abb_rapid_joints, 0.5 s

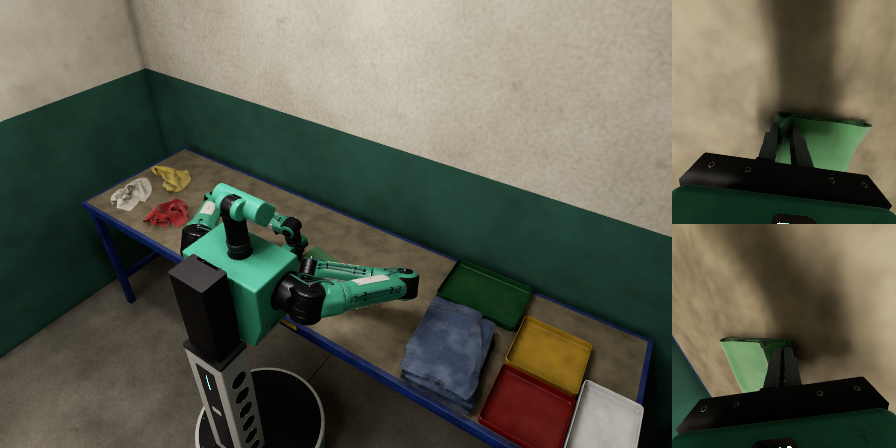R joints 73 28 -104 134 38 -100 29, 414 -86 29, 47 -9 -88, -86 17 -48, 3. L joints 70 40 -88 120 65 -86 -20, 476 125 28, 11 -2 -99, 98 -19 11, 17. Torso joints 604. Base. Camera -679 -878 1470, 64 44 -63, 57 -82 0
T_ROB_R: MoveAbsJ [72.6,28.0,-103.7,134.0,38.5,-99.9,28.8], vmax, fine, tool0;
T_ROB_R: g_MoveTo 3.1;
T_ROB_L: MoveAbsJ [69.7,39.8,-87.9,120.4,64.9,-86.2,-20.1], vmax, fine, tool0;
T_ROB_L: g_MoveTo 17.5;
Set_torso [603.9];
Set_base [0.0,0.0,0.0];

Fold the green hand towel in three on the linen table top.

T_ROB_R: g_MoveTo 6.0;
T_ROB_L: MoveAbsJ [69.4,40.1,-88.0,121.0,64.6,-86.2,-19.8], vmax, fine, tool0;
T_ROB_L: g_MoveTo 4.1;
Set_base [-0.1,0.0,0.0];
